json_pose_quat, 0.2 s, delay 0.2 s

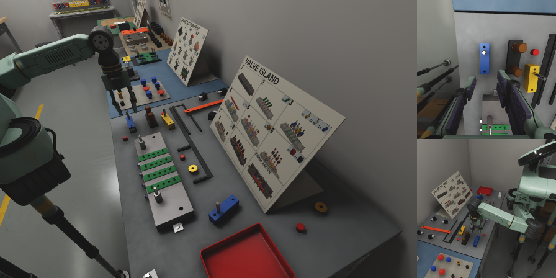R 452 311 109, 0 -1 -100, 100 2 0, 42. Base. Camera 481 -460 517, 27 72 -64, 91 -40 -6
{"arm": {"position": [0.452, 0.311, 0.109], "rotation": [0.005, 0.700, 0.714, -0.003], "gripper": 0.042}, "base": [0.000, 0.000, 0.000]}

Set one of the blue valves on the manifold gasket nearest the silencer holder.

{"arm": {"position": [0.446, 0.342, 0.097], "rotation": [0.000, 0.700, 0.714, 0.000]}}
